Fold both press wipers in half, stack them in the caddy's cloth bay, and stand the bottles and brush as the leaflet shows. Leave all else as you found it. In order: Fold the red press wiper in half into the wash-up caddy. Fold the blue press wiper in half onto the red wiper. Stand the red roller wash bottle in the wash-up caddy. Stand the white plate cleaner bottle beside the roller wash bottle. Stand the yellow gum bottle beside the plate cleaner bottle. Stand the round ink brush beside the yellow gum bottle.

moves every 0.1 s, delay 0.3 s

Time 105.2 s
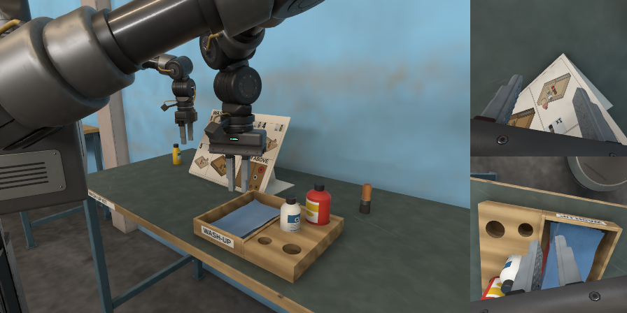C516 R501560391500600500405500530017e518470336 L448566538500600500523500597061e390479542

L480506538
L480506538
L479506539
L479506539
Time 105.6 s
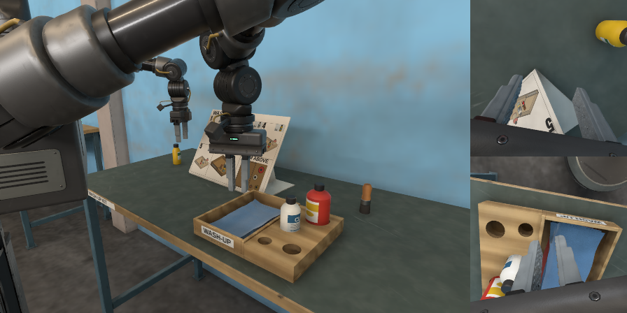C516 R501560391500600500405500530017e518470336 L440567553500600500523500597061e382482544

L482506535
L487506530
L491505522
L493503515
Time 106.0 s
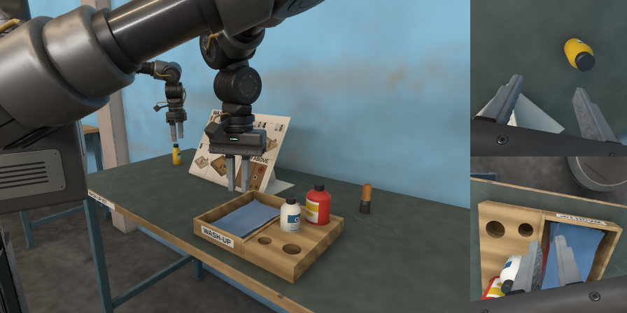C516 R501560391500600500405500530017e518470336 L432570568500600499523501597061e378485545

L496501508
hold
hold
hold
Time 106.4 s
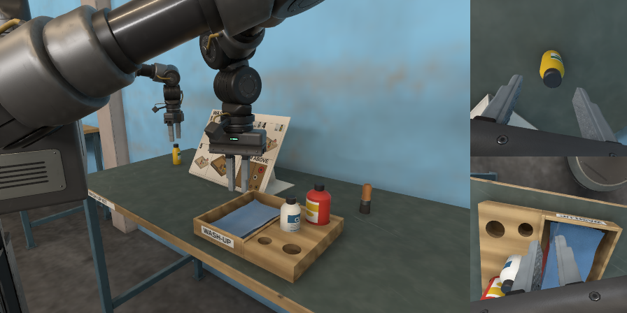C516 R501560391500600500405500530017e518470336 L428572578500600500523500597061e378487545

L501503499
L501506499e501500500
L500511500e501502500
L500515500
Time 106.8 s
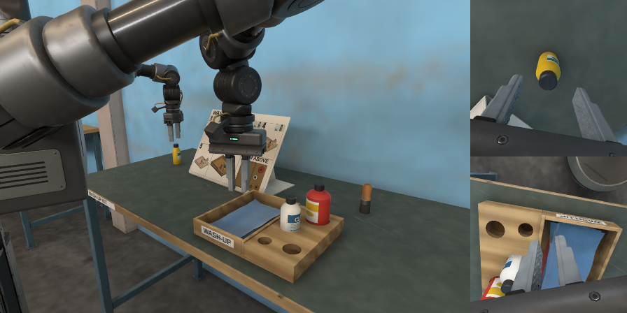C516 R501560391500600500405500530017e518470336 L427572579500600500523500597061e378487546

L500520500
L500523500e500517503
L499524500
L498525500500499500495
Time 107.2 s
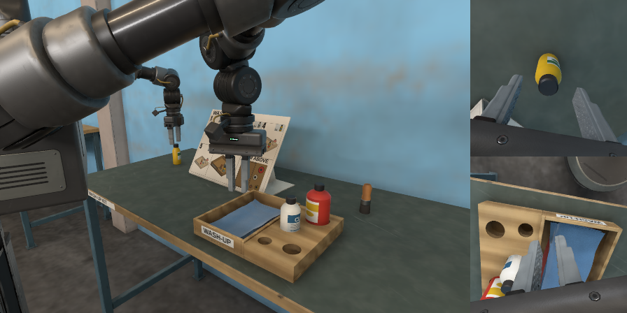C516 R501560391500600500405500530017e518470336 L427578579500600500523500597061e379489546

L499522500
L501518500e501515502
L501514500e499514502
L500510500e500511501
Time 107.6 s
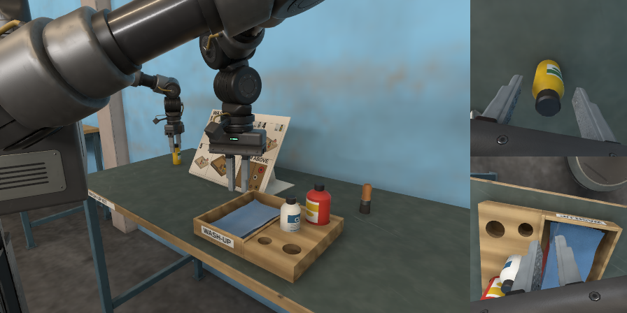C516 R501560391500600500405500530017e518470336 L427586579500600500522500598056e380494547

L500506500
hold
L500499500500500500495
hold
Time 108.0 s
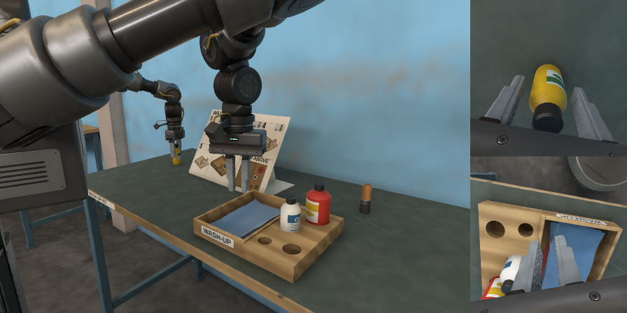C516 R501561391500600500405500530017e518470336 L427592579500600500522500598056e380500547

L500499500500500500495
L500500500
L500500500500500500495
hold
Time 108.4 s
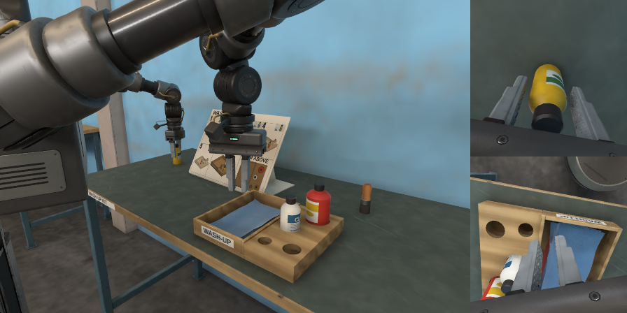C516 R501560391500600500405500530017e518470336 L427592579500600500522500598047e380500547

L500500500500500500495
hold
L500500500500500500495
hold
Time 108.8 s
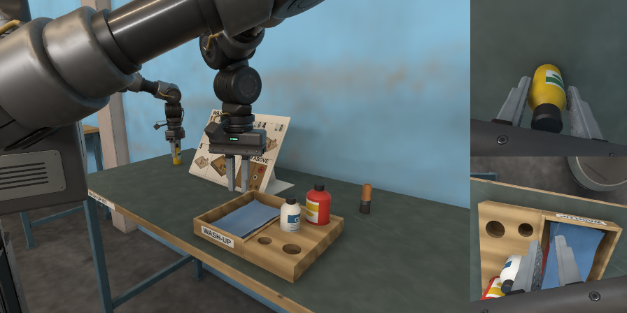C516 R501560391500600500405500530017e518470336 L428592579500600500522500598037e380500547

L500500500500500500495
hold
hold
L500500500500500500504
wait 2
L500494499
L499487498
L499479495
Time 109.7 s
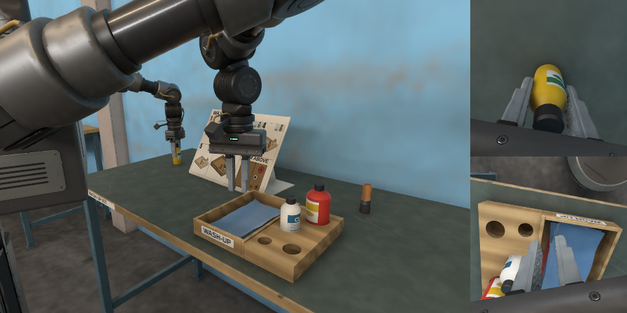C516 R501560391500600500405500530017e518470336 L428592579500600500522500598036e381500547

L498475489
L500475478500499500500
L501478467500498500500
L502483459500497500500
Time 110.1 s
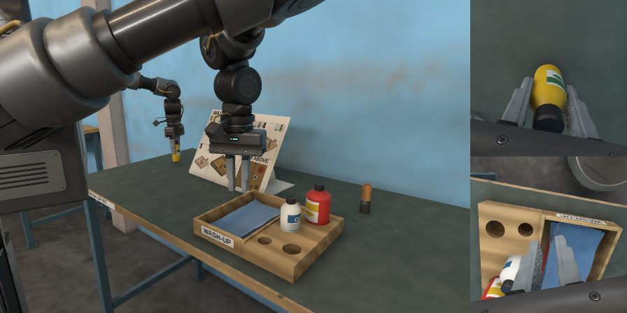C516 R501560391500600500405500530017e518470336 L427586578500600500522500598036e379498547

L504486457
L507489457499498500500e497488498
L509490456499498500500e503485498
L511492456499498500500e508488498
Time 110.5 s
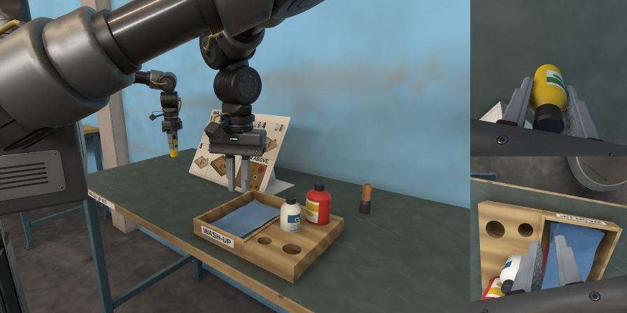C516 R501560391500600500405500530017e518470336 L428578565500600501519499598036e372494547

L512495456499498500500
L514498457499497500500
L516498458499495500500
L518499458499494500500
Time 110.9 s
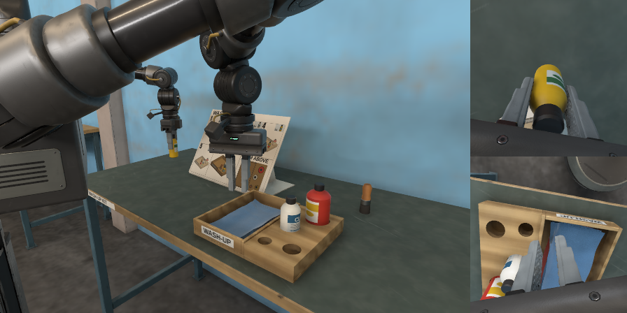C516 R501560391500600500405500530017e518470336 L431575548500600501517499599036e372490546

L520500458499494500500e530492495
L521500458500494500500e534489493
L521499459500494500500e537484490
L522499460499494500500e538486488
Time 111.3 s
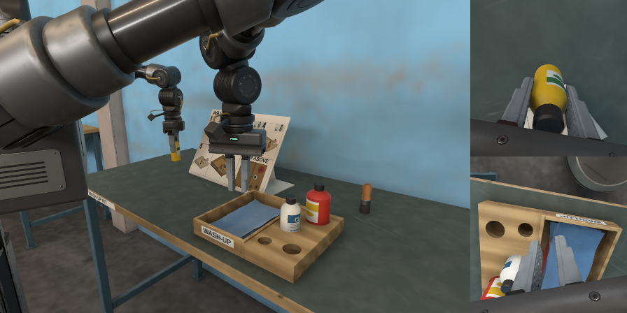C516 R501560391500600500405500530017e518470336 L437574531500600500510500600036e380489546

L522500462499495500500e537490487
L523500463499495500500e538494486
L524498464500495500500
L525498463500495500500
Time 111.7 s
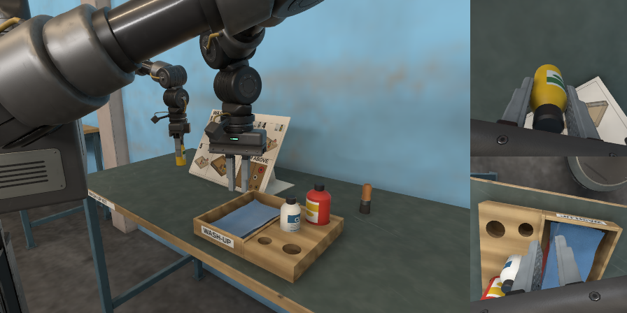C516 R501561391500600500405500530017e518470336 L446574515500600500501500600036e394483542

L526500462500496500500
L527500463500496500500
L527500464500496500500
L523499468499496499500e530497479
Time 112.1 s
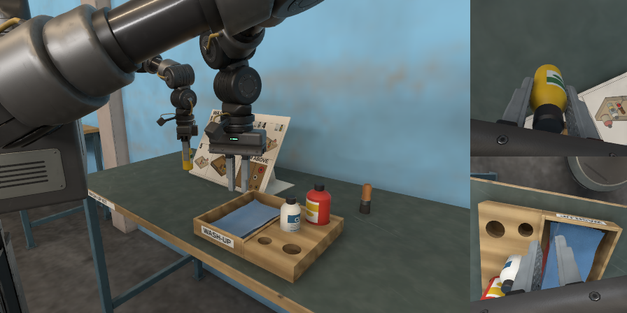C516 R501560391500600500405500530017e518470336 L455574501500600500495500600036e410481536

L519500473499497499500
L514500480500498499500
L510500486500499500500
L505499492500499500500
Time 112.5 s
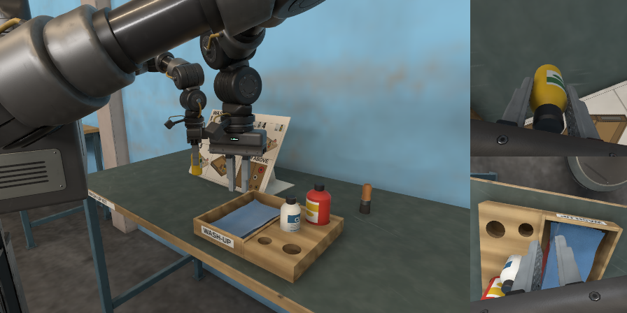C516 R501561391500600500405500530017e518470336 L465574487500600500489500599036e424481527

hold
hold
hold
hold
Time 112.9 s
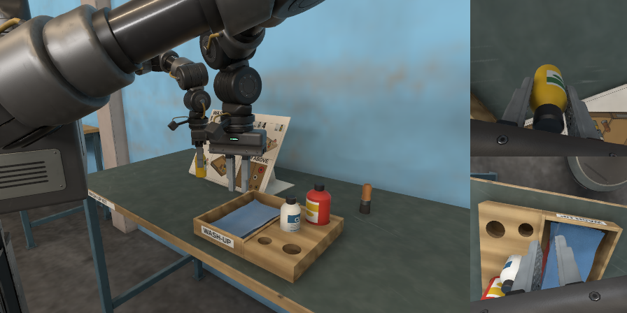C516 R501561391500600500405500530017e518470336 L469574482500600500488500599036e430481523

hold
B500500494
B500500483
B500500470
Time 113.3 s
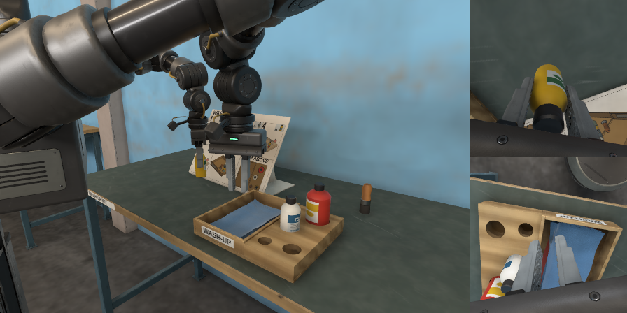C516 R501560391500600500405500530017e518470336 L469574482500600500488500599036e430481523

R500500498 L501499498 B500500458
R501500497 B500500448
B500500438
R500500498 L501500499 B500500431
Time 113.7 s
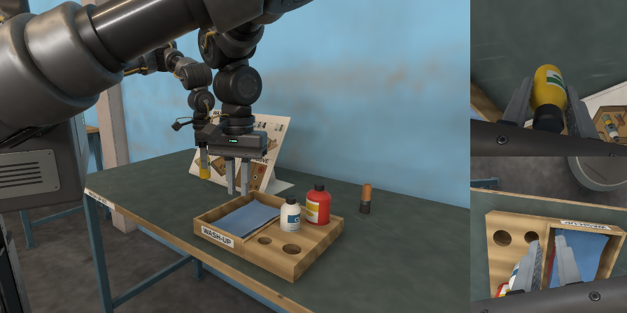C516 R501560384500600500407500536017e516470330 L474574477500600500493500600036e436481521

B500500424
B500500421
B500500420
B500500419
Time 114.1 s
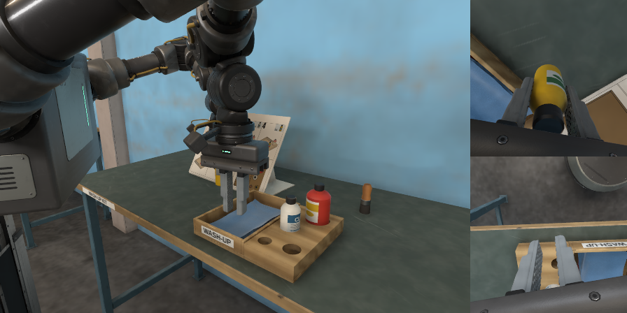C516 R499560362500600500415500552017e504470308 L490574459500600500512500599036e458481510

B500500423
L499499500 B500500427
B500500436
B500500444
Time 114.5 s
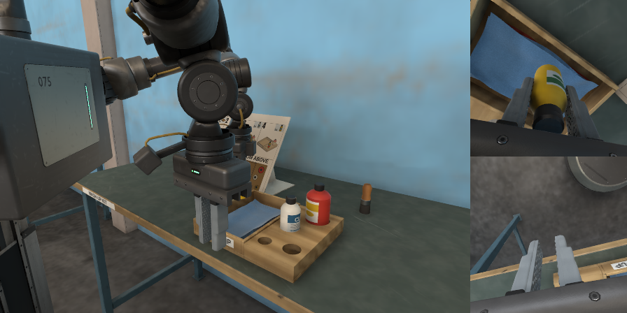C516 R490561337500600500429500571017e483470283 L503574433500600500535500594036e485481490

B500500453
B500500464
R500500502 L500500502 B500500475
B500500489
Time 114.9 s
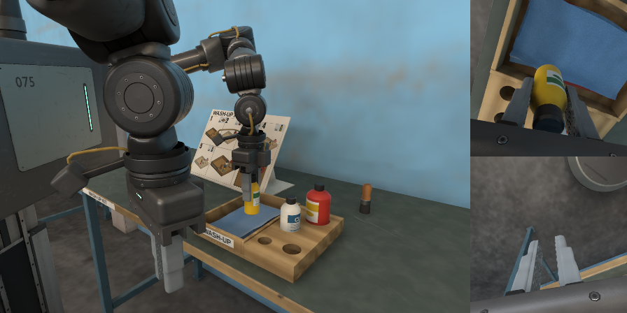C516 R478561317500600500445500583017e457470264 L510574409500600500552500585036e505481464

R501500502 L500500503
R501499502
hold
hold
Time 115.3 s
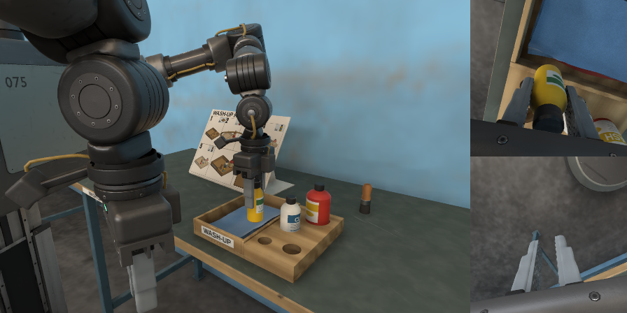C516 R474561313500600500449500586017e451470261 L511574403500600500556500583036e508481459

hold
L502499494
L505499488
L509500480500499500500
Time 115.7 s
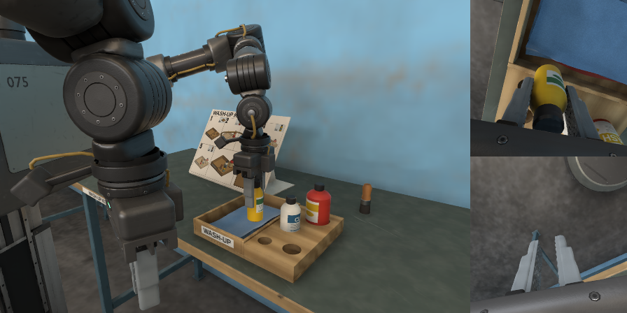C516 R475560314500600500448500586017e451470261 L511574404500600500556500583036e508481460

L512500475
L514500472
L515500473500499499500
L519501475
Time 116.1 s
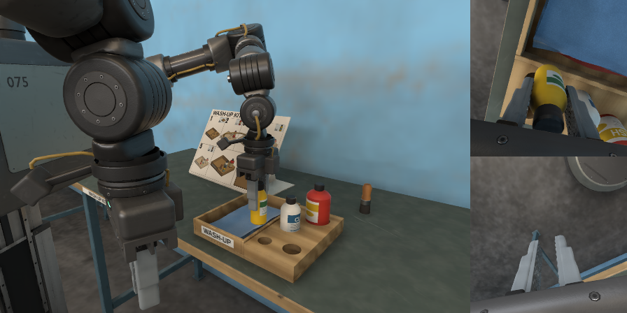C516 R475560314500600500448500586017e451470261 L513574399500600500555500583036e509481456

L523502478
L526505483500499500500
L526508487e500505480
L519511492
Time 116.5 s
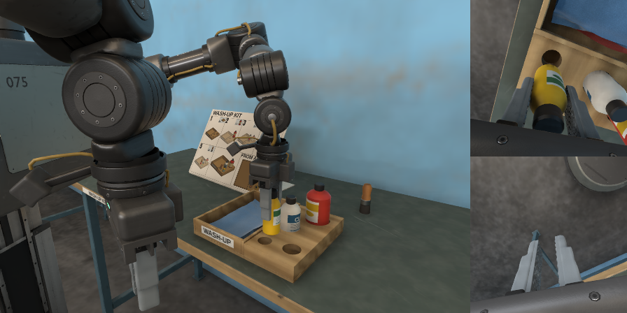C516 R475560313500600500448500586017e451470261 L520574388500600500555500584036e510482445

L510511496
L503509499
L501506501
L500503501
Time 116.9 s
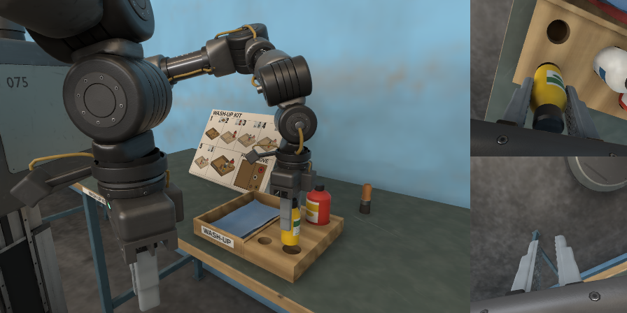C516 R475561313500600500448500586017e451470261 L529578383500600501554500584036e510485437

hold
hold
L500501500
L500503500
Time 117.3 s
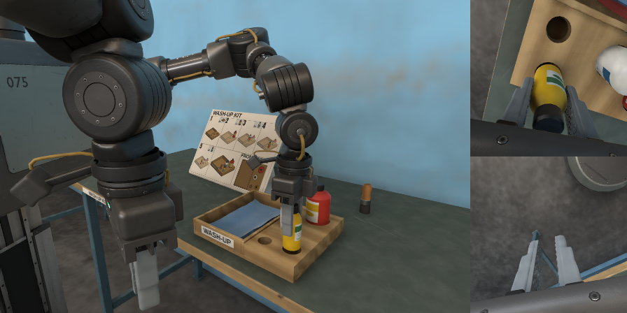C516 R475560314500600500448500586017e451470261 L529580383500600500554500584036e510487436

L500504500
L500504500
L500504500
L500504500
L500504500
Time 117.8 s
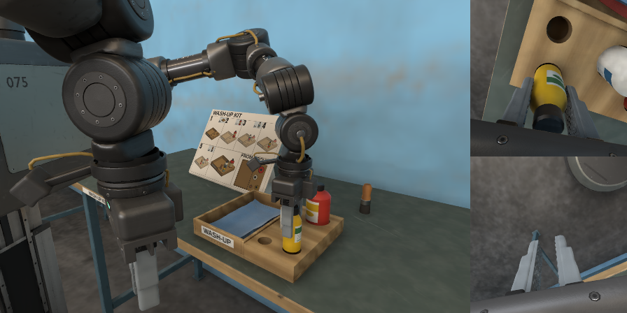C516 R475560314500600500448500586017e451470261 L529581383500600500554500584036e510488436

L500503500
hold
hold
hold
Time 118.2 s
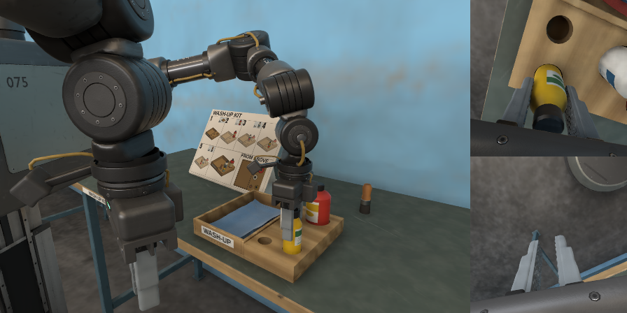C516 R475560314500600500448500586017e451470261 L529583383500600500554500584036e511489436

L500504500
L500507500
L500509500
L500508500
L500508500
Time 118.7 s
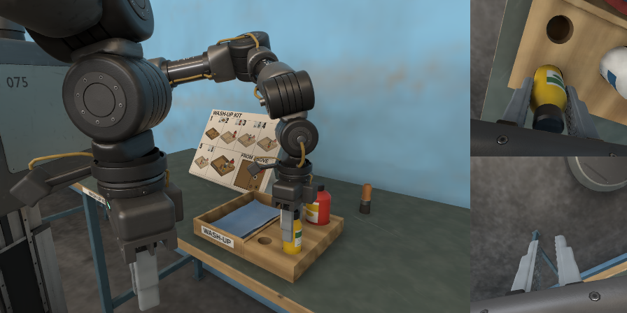C516 R475560314500600500448500586017e451470261 L529584383500600500554500584036e511489436

L499507500
L499506500
L499505500
hold
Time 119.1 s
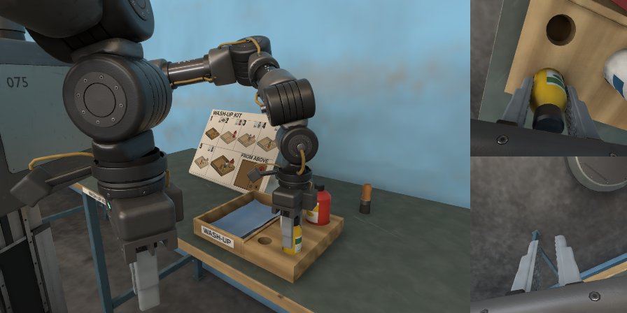C516 R475560314500600500448500586017e451470261 L529588383500600500554500584036e511492435

hold
hold
L500500500500500500514
hold
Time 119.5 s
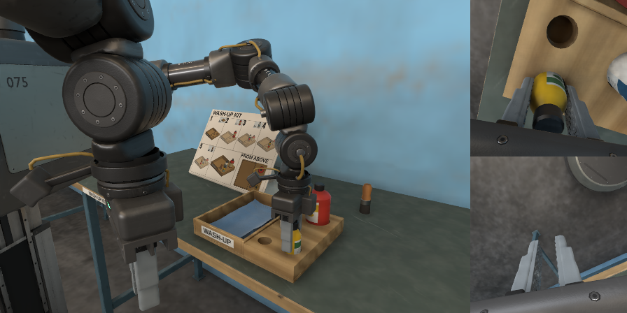C516 R475560314500600500448500586017e451470261 L529590383500600500554499584036e511493435

hold
hold
L500497501
L500493501
L500487501
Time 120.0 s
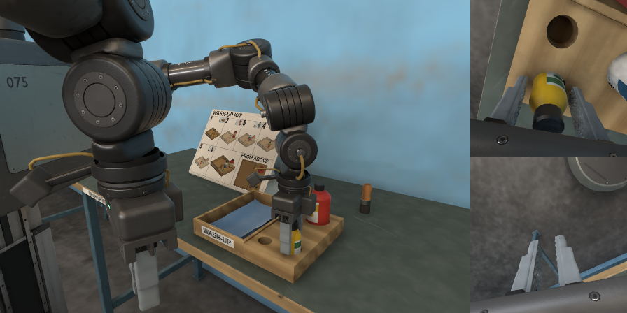C516 R475560314500600500448500586017e451470261 L529590383500600500554499584050e511494435

L500483500
L500477500500502500500
L500471500500504500500e496477502
L501467502500506500500e494474503
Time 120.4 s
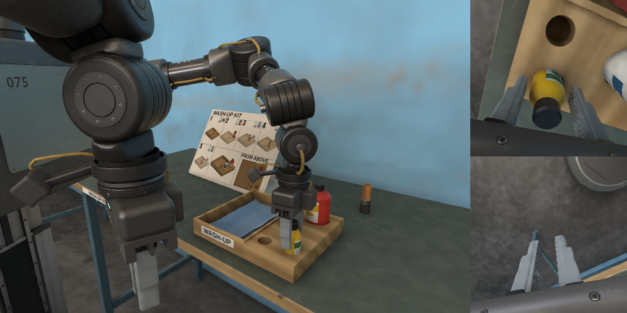C516 R475560314500600500448500586017e451470261 L529585383500600500554499584050e511491436

L502467503500509500500e494475503
L503474504501512501500e494481501
L505481503501516501500
L506489504502519501500
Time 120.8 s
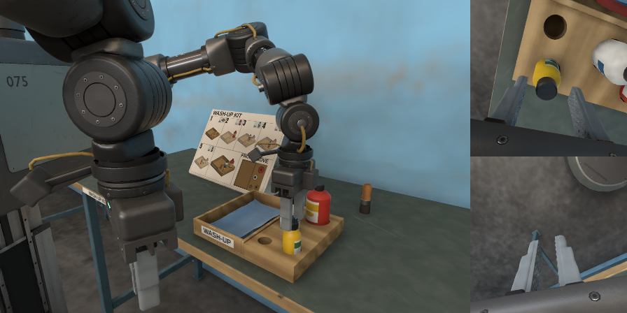C516 R475561314500600500448500586017e451470261 L530575384501600500559499581050e510484437

L509490505502520501500
L512489507502520501500
L515488509502519501500
L516489511502519501500
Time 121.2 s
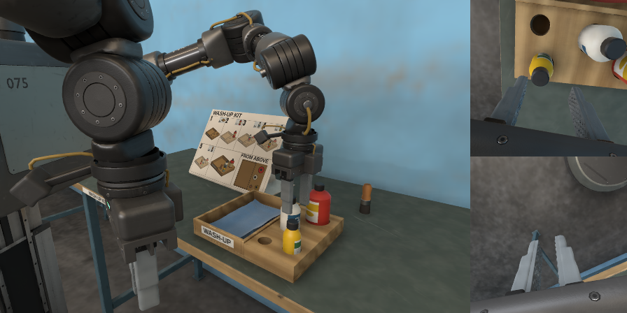C516 R475560314500600500448500586017e451470261 L532568385500600502576499566050e508478437

L518490512502519501500
L519492513502520501500
L520494514502520501500
L519495515502520501500
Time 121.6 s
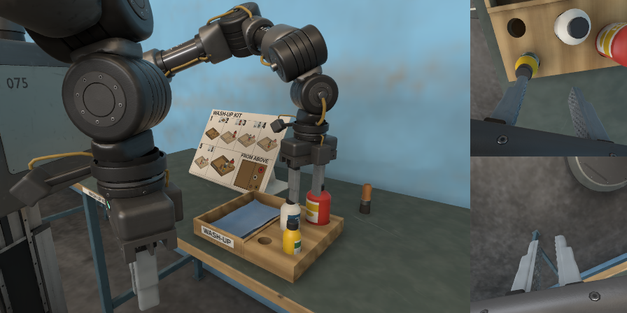C516 R475560314500600500448500586017e451470261 L538564389499600505590499543050e506474435

L519496514502519500500
L518498515502519500500
L517500516503519499500
L518500518504519499500e502502500
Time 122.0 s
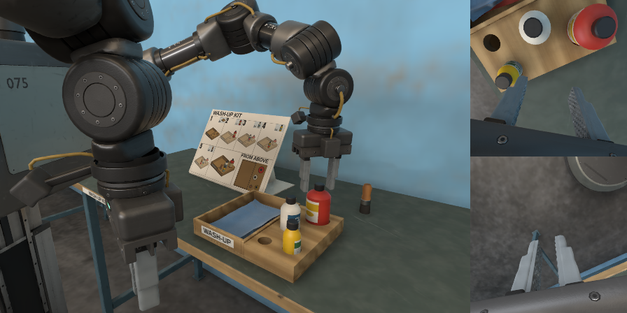C516 R475560314500600500448500586017e451470261 L545561394499600507598500517050e505472433

L520500519504519498500e503506501
L522501521504519498500e504508503
L522502522504519498500e503508504
L522500523504519498500e503506505
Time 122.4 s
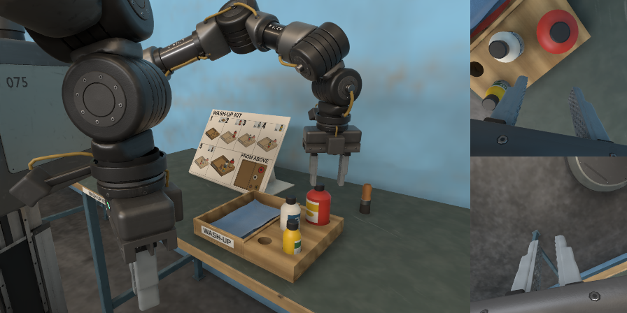C516 R475560313500600500448500586017e451470261 L552561401502599511600499491050e505472432

L522500523504519498500e503507506
L523499524504519498500e503507507
L523500523504519498500e503506507
L522501523504519498500e503507508
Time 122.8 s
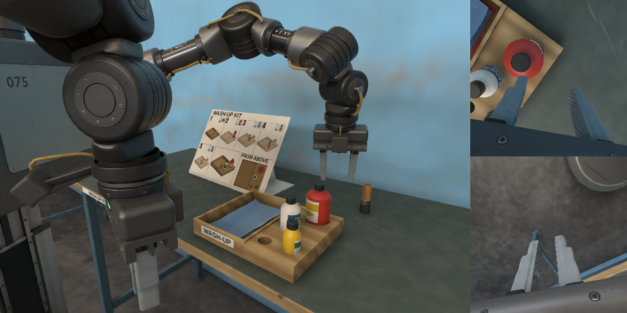C516 R475561314500600500448500586017e451470261 L561561409508599515594498465050e507475433

L521502521504519498500e504508509
L520502520504519498500e504508510
L519501519504520498500e503507511
L519503520504519497500e503509514
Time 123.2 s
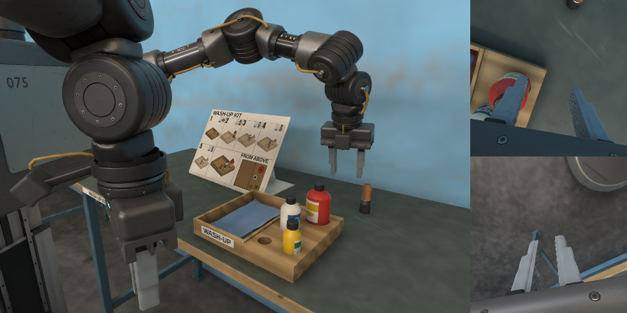C516 R475561314500600500448500586017e451470261 L570562418514597517581498442050e508477436

L522505522504519496500e504511519
L524507524503519495500e505513524
L525511527503519495500e504516528
L523516527502519495500e503519530
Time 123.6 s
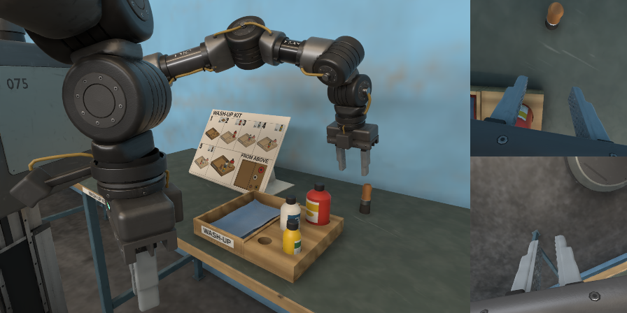C516 R475561313500600500448500586017e451470261 L578563426522596518563500423050e509481440

L521518526502519494500e503518531
L517519522502517494500e501517531
L512518517502515495500e500515526
L508515512502512496500
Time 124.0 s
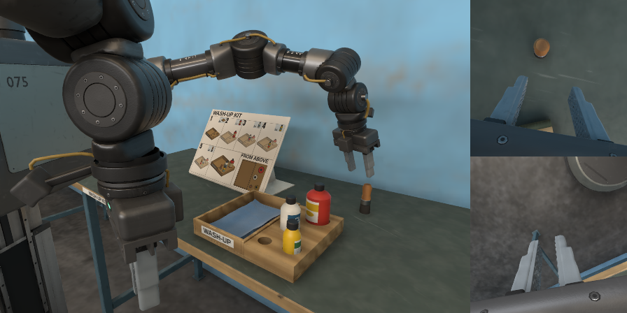C516 R475561314500600500448500586017e451470261 L588568436532594514541499409050e511487450

L506512509502509497500
L503507505501505497500
hold
hold
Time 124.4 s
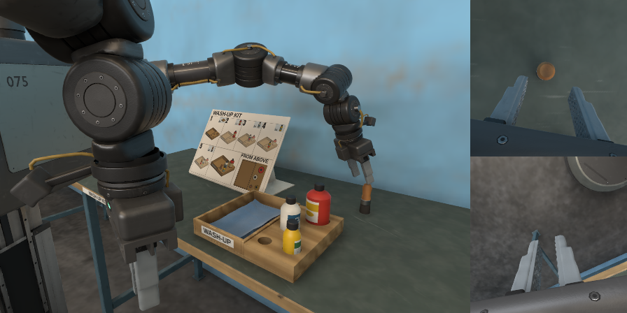C516 R475560314500600500448500586017e451470261 L592574443540591510523500403050e511493460

hold
hold
L501502500
L503504501
L504508501
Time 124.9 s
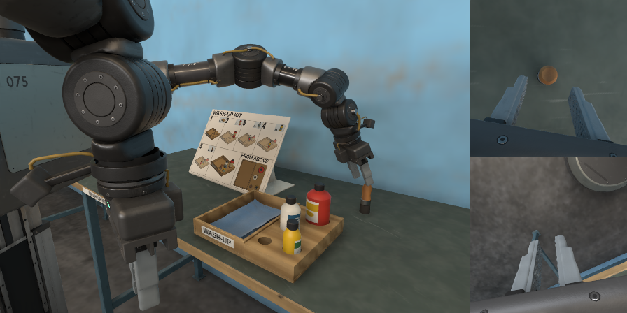C516 R475560314500600500448500586017e451470261 L593576444542590509520501402050e511494463

L505510501
L506514502
L508516502500501500500
L508518503
